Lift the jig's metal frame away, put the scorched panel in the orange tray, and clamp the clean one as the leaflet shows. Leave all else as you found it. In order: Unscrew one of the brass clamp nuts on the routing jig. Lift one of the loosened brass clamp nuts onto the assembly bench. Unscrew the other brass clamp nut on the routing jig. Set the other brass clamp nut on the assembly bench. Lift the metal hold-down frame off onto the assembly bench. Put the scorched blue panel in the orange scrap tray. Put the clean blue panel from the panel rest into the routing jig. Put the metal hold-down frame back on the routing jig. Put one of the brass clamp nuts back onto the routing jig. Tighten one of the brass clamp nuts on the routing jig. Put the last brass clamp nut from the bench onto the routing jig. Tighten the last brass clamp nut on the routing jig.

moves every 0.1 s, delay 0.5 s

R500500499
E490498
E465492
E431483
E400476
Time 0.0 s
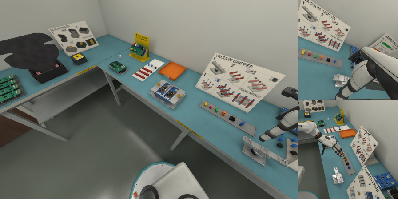C552 R629601290500600499587501549136t521485675i530648677m506649678r482650673l460647646e528531200 E560552

E383472
E384472
E403476
E437485
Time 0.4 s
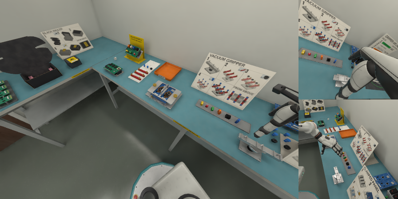C550 R621601306500600499580501559136t521485675i530648677m506649678r482650673l460647646e532532204 E553550

hold
hold
hold
hold
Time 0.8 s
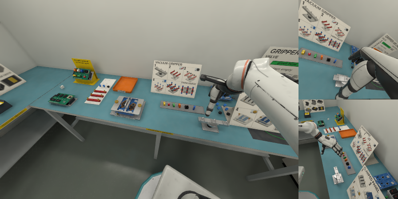C544 R572603354500600499543501590136t521485675i530648677m506649678r482650673l460647646e542534222 E524544

hold
hold
hold
hold
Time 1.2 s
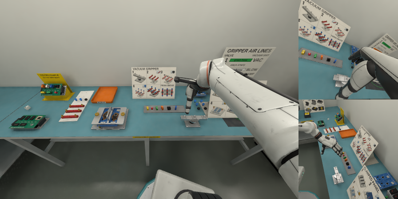C542 R558604361500600499533501594136t521485675i530648677m506649678r482650673l460647646e542534226 E518542

Ri501500500m501500500r500478502l501493503
Ri503500500m502500500r501439488l503462509
Rm503500500r503412448l509419487
Ri503501500r503433425l509417448
Rr502471438l505452433
Rr501496475l502489456
Rl501502483
Rr501500497l501500497
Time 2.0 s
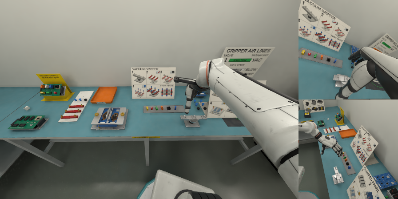C542 R558604361500600499533501594136t521485675i532648677m507649678r483605669l462622654e542534226 E518542

Rr500501495l501500497 B499502500
Rl500500498 B496506499
B493512497
R499499499r500501499l500501499 B490518496
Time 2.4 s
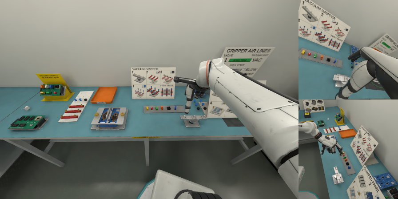C542 R558604361500600499533501594136t521484675i534648677m509649678r485556598l469554589e542534226 E518542

B488523496
B485527495
B482532493
B479537492
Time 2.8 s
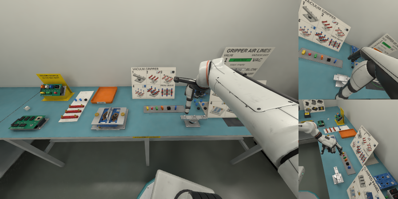C542 R558604361500600499533501595136t521484675i534648677m509649678r486556594l470555586e541534226 E518542

B477542492
B475545491
B473549490
B471553489
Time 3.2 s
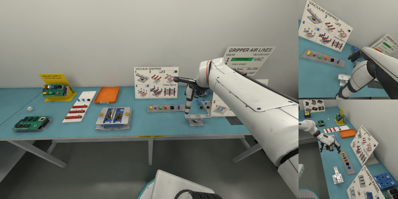C542 R558604361500600499533501595136t521484675i534648677m509649678r486557594l470556585e540534226 E518542

B469556489
B468557489
B467559488
B466561488
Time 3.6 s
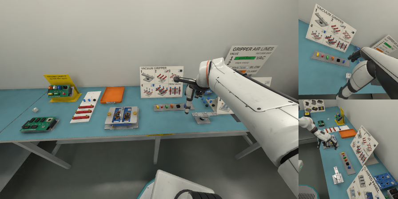C542 R558604361500600499533501595136t521484675i534648677m509649678r486557594l470556585e539534226 E518542

B466563488
B466563487
B465564487
B465563487
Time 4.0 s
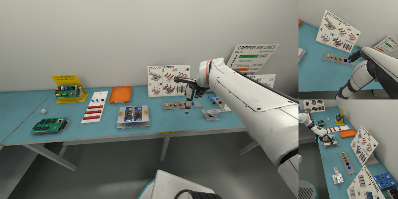C542 R558604361500600499533501595136t521484675i534648677m509649678r486557594l470556585e539534226 E518542

B465562488
B466561488
B467560488
B469557488
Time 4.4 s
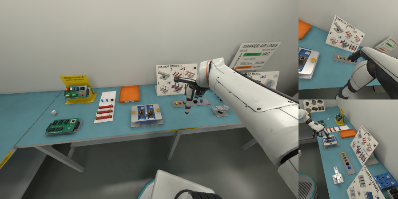C542 R558604361500600499533501595136t521484675i534648677m509649678r486557594l470556585e538534226 E518542

B470554489
B472551490
B473549490
B476544491
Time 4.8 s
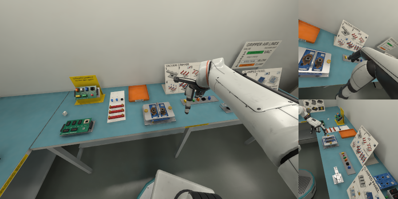C542 R558604361500600499533501595136t521484675i534648677m509649678r486557594l470556585e539534226 E518542

B478540492
B480535493
B483531494
B485527495
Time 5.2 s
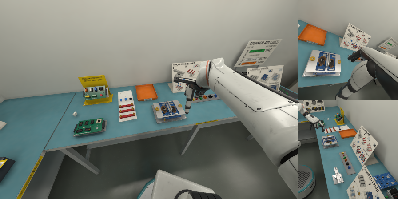C542 R558604361500600499533501595136t521484675i534648677m509649678r486557594l470556585e540534226 E518542

B488521496
B491516497
B494511497
B497505498
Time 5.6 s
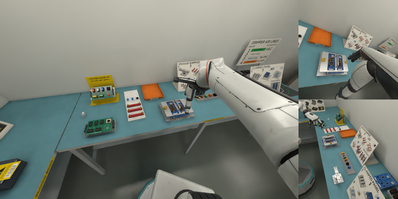C542 R558604361501600499533501594136t521484675i534648677m509649678r486557594l470556585e541534226 E518542

hold
hold
hold
hold
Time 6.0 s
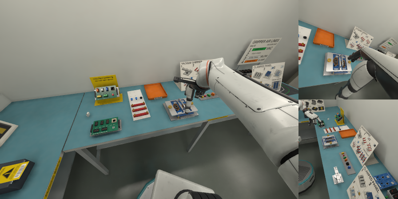C542 R558604361500600499533501594136t521484675i534648677m509649678r486557594l470556585e542534226 E518542

R515498517500503500500t500503501i500496501m500497500
R529498535500506500500t500509502i500491501m500491500
R534500544500507500500t500512501i500489500m500488500
R535501546500507500500t500511500m500488500
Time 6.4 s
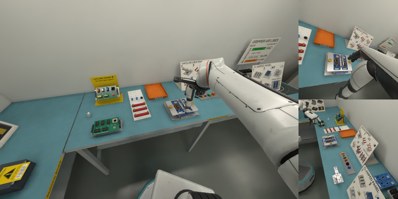C542 R558604361500600499533501595136t521484675i534648677m509649678r486557594l470556585e542534226 E518542

R535501545501507500500t500510500i500492499m500488500
R534504543502506499500t500511500i500489500m500488500
R530513537502506499500t500513500i500488500m500488500
R525524530501505499500t500511500i500488500m500488500
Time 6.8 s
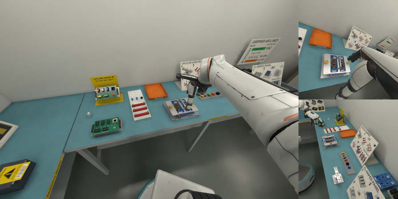C542 R566603371500600498538501592130t522490677i534640679m509643678r486557594l470556585e543532240 E518542

R519536523502504499500t500510500i500488500m500488500
R513544518502503499500t500510500i500488500m500488500
R511549515502503499500t500509500i500488500m500488500
R512548514502503499500t500510500i500488500m500488500
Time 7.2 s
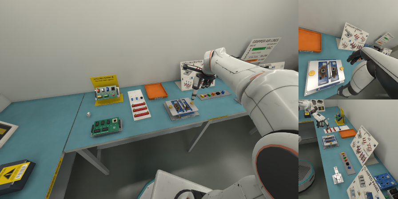C542 R580605390499600498546502589102t522504677i534627678m509628678r486557594l470556585e548533261 E518542

R509540509t500509500i500495500m500495500
R505531505t500510500i500495500m500495500
R503520503501501499500t500501500l500500499
R502512501t500507498i499492499m500492498r500500497l500500497
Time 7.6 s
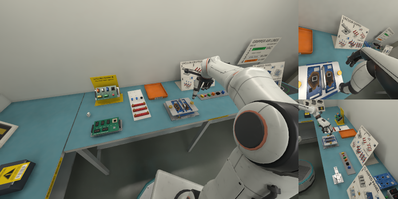C542 R588622400499600498551503586073t522518677i534612678m509612678r486557594l470556585e551537274 E518542

R501506500t500503500i500498500m500499500r500500501l501500500
R501502499t500508499i500497499m500497499r500500499l501500499
Rt500499501i501502501m500502501r500500502l500500501
R500500499t500499500i500502500l500500501
